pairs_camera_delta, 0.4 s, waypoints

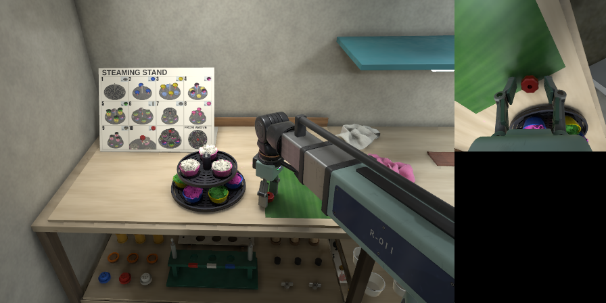R 119 129 945, 3 84 55, -55 47 -69, 53. Base. Camera 1456, -3 -84 -55

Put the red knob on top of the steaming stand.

position x=+0 y=+0 z=+0 grip=-37 | base forward=+0 left=+0 turn_left=+0.0
